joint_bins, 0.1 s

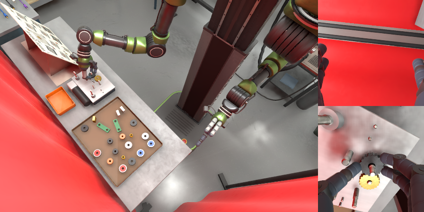R joints 43 4 105 35 -93 120, 431 -462 919, -4 0 -100, -90 -42 3, 28, tips 0 -23 145, 12 22 147, -12 22 147. L joints -7 -55 140 -10 -31 13, 359 215 1071, 100 0 7, 7 0 -100, 126, tips 0 75 145, 12 -74 147, -12 -74 147. Torso joints 696. Base. Camera 694 193 1857, -36 -24 -90, -67 74 7

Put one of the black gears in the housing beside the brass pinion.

128 128 128 128 128 128 27 128 128 128 128 128 128 128 128 128 128 128 128 128 128 128 255 128 128 128 128 128 128 128 128 128 128 128 128 128
